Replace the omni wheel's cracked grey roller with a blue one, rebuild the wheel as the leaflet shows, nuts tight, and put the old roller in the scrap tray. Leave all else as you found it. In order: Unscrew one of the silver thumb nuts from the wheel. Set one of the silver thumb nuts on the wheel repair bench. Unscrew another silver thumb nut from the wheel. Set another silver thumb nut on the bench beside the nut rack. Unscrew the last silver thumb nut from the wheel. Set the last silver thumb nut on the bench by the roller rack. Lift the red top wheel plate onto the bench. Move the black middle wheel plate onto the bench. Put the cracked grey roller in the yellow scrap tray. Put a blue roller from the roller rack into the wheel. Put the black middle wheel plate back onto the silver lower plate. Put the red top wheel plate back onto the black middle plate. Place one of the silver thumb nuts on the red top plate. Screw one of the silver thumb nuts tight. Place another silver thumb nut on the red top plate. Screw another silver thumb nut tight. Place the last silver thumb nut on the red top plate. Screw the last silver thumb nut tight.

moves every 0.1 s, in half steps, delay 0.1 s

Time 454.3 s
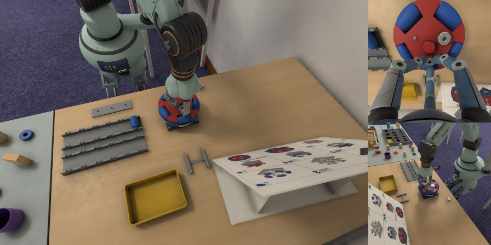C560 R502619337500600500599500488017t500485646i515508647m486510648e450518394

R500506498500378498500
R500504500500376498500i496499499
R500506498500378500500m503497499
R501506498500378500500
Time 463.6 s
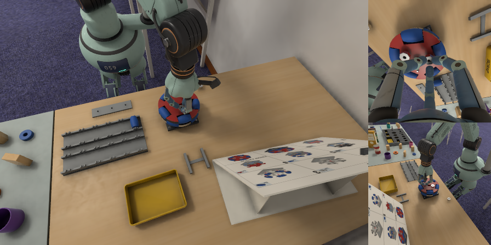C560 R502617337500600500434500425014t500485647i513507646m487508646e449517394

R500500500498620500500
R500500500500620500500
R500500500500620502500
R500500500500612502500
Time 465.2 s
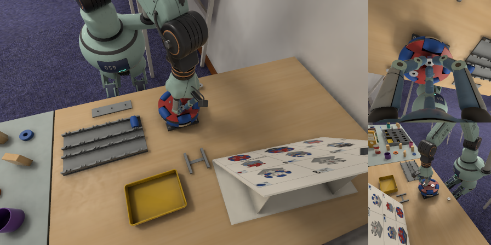C560 R502619337500600500402500479015t500485647i513508646m486507646e450518394

R498504500501380498500i501499501
R498506500500376498500m502500500
R498506500500376500500
R500506500500378500500m502500499
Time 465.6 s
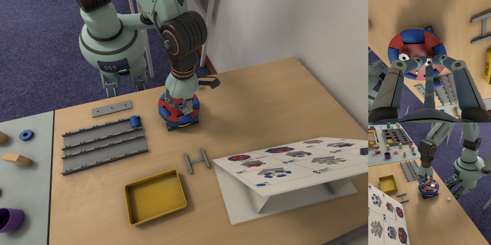C560 R502619337501600500456500410015t500484647i514507647m486507647e450518394

R500506498502380500500m502500499
R498504499502378500500t500501499
R500506500500378500500t500502499
R500506500500376500500i498501499
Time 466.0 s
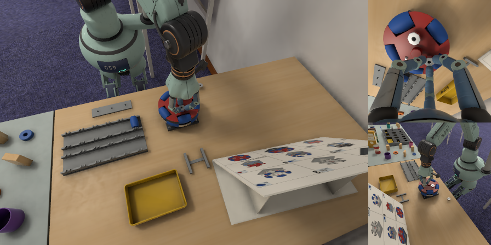C560 R502619337500600500542500409016t500484647i514507647m487508647e450518394

R500504498500376500500
R500504498500378500500m503499500
R500504498500378500500i498500499
R500504498502378500500
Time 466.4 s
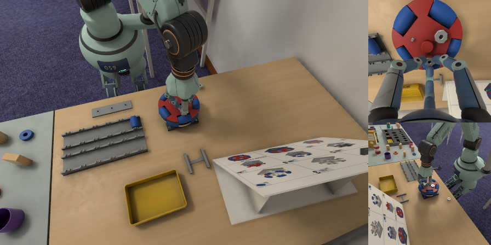C560 R502619337500600500597500477016t500484646i514508647m487508647e450518394

R500504498502378500500t500502500i497500499m502499499
R500506500500378500500
R500506500500376498500t500502500
R500504500500378500500i496499499
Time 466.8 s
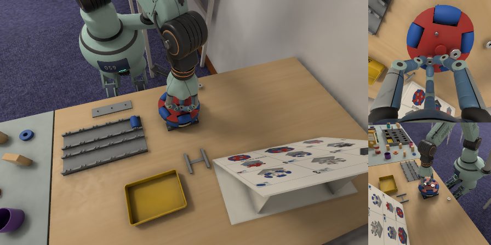C560 R502619337500600500579500561015t500485647i514508647m487508647e450518394

R500504500500378500500m502498499
R500506500502376500500i497498499
R500504500502378500500m503498498
R500504500500384500500t500496499i502501499m498501498
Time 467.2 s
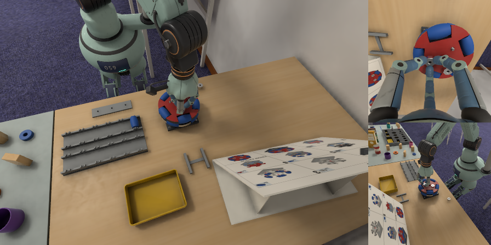C560 R502619337500600500501500600015t500485647i513509647m486508647e450518394

R500498502500428500500t500492499i505502499m495503498
R500492500t500490499i506503499m494504499
R500492500500508500500t500494500i506503500m495503501
R500496500500524500500t500498501i503501501
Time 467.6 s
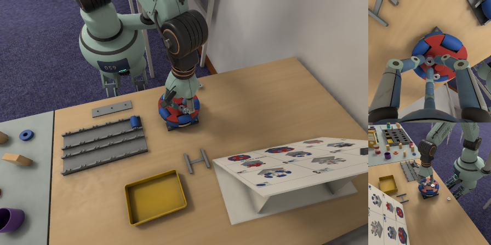C560 R502618337500600500449500586025t500478646i517510646m483510645e450518394

R500498500500530500500t500501501
R500502500500528500500
R500512500500518500500
R500522500t500505500i495497500m503498501
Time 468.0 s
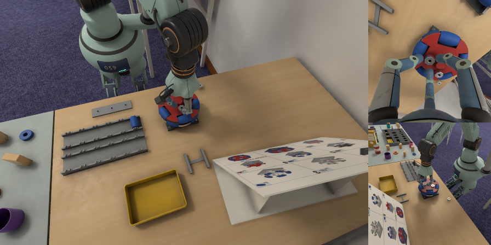C560 R502617337500600500466500594030t500477647i520511647m480512646e449517394

R500516500t500505500
R500506500t500505500i495497500m504497500
Rt500505500i495497500m505497500
Rt500505500i499500500m505497500
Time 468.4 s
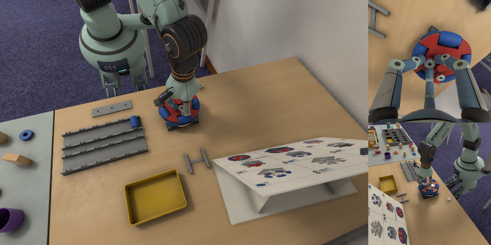C560 R502620337500600500469500595022t500482647i516509647m483510647e450518394

Rt500503499i495497498m504498498
Rt500509495i487493493m512493493
Rt500512493i483490490m515491490
R500500500t500511494
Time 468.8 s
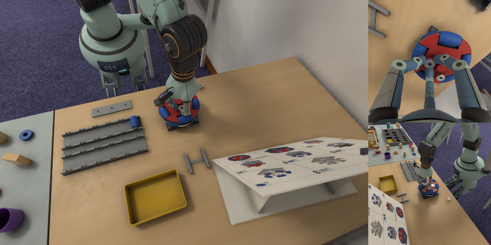C560 R502620337500600500469500595018t500484647i515508647m485509647e450518394

R500494500m514492492
R500488500i485492492
R500490500
R500496500
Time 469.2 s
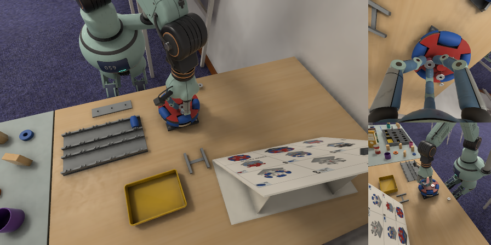C560 R502619337500600500469500595017t500484646i514508646m485509646e450518394

hold
hold
R479482514500538500500
R458466529500576500500
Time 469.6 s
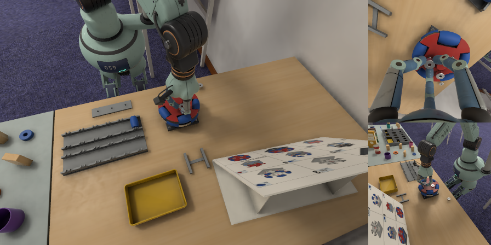C560 R501618338500600500479500598017t500484646i514508646m485509646e448516395

R446468538500596500500i484492491m515491491
R444484539500602502500t500513494i482491490m517490490
R443496537500606502500t500514493i480490489m519489489
R443502537500608502500t500515492i480489488m520489488
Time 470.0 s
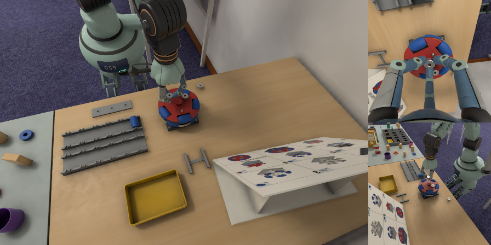C560 R490613345500600500543500590017t500484646i514508646m485508646e441509401

R444506539500608502500
R446510538500608502500
R447514536500608502500
R449520533500606502500
